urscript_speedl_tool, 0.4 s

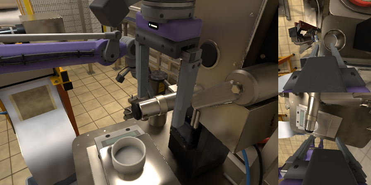R 34 178 225, 0 100 0, 58 0 -82, 80. L 46 432 605, 33 94 13, 57 -9 -82, 40. Camera 542, 0 57 82, 100 -1 0

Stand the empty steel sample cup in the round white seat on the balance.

speedl(in_tool([0.000, 0.000, 0.000, 0.00, 0.00, 0.00]), a=5) # right
rq_move(0) # right
speedl(in_tool([0.001, -0.001, 0.056, 0.00, 0.00, 0.00]), a=5) # left
rq_move(128) # left
